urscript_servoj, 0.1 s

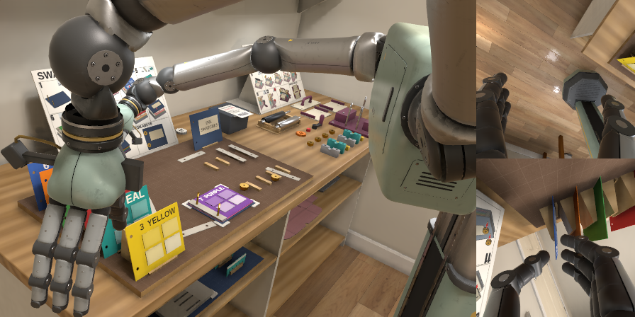R joints 79 30 -109 45 -6 52 1, 766 -139 119, 26 85 -45, -85 43 32, 15, tips 0 -18 145, 23 16 146, 0 15 147, -23 15 147. L joints -25 140 13 107 -54 36 -134, 495 403 268, 0 0 -100, 0 -100 0, 126, tips 0 76 145, 23 -74 147, 0 -74 147, -23 -74 147. Torso joints 732. Base. Camera 307 786 610, 9 -90 -43, -98 -16 14
servoj([1.3781, 0.5300, -1.9094, 0.7890, -0.1097, 0.9120, 0.0220]) # right
rq_move(224) # right
set_thumb([0.000, -0.018, 0.145]) # right
set_index([0.023, 0.016, 0.146]) # right
set_middle([0.000, 0.015, 0.147]) # right
set_ring([-0.023, 0.015, 0.147]) # right
servoj([-0.4302, 2.4506, 0.2210, 1.8709, -0.9425, 0.6249, -2.3309]) # left
rq_move(0) # left
set_thumb([0.000, 0.076, 0.145]) # left
set_index([0.023, -0.074, 0.147]) # left
set_middle([0.000, -0.074, 0.147]) # left
set_ring([-0.023, -0.074, 0.147]) # left
set_torso([0.732])
set_base([0.000, 0.000, 0.0000])

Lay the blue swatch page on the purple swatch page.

servoj([1.3623, 0.5127, -1.9017, 0.7728, -0.0993, 0.9015, 0.0179]) # right
set_thumb([0.000, -0.017, 0.145]) # right
set_index([0.023, 0.016, 0.147]) # right
set_middle([0.000, 0.016, 0.147]) # right
servoj([-0.4292, 2.4502, 0.2208, 1.8716, -0.9430, 0.6254, -2.3308]) # left
set_base([0.000, 0.000, 0.0006])
